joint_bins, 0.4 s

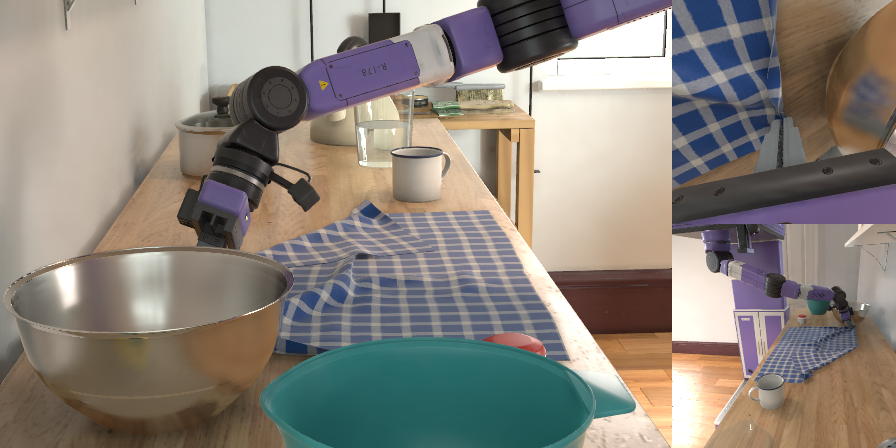R joints -66 70 -86 50 -90 48 -157, 189 751 35, -44 37 -82, -88 -2 47, 3. Torso joints 544. Camera -946 603 424, 97 -2 -25, -2 -100 -2

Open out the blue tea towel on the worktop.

117 128 135 105 136 129 112 13 128
